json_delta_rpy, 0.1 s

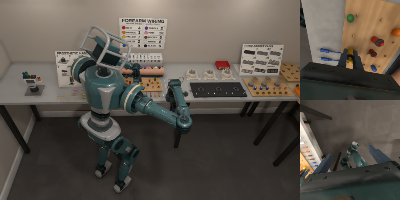R 290 -343 1022, 0 0 -100, -71 -70 0, 110. L 465 95 834, 0 -1 -100, 79 62 0, 17. Base. Camera -681 -781 2120, 60 38 -71, 58 -81 6

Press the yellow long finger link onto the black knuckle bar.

{"left": {"position": {"x": 0.1, "y": 0.1, "z": 0.9}, "grip": 0.00}}
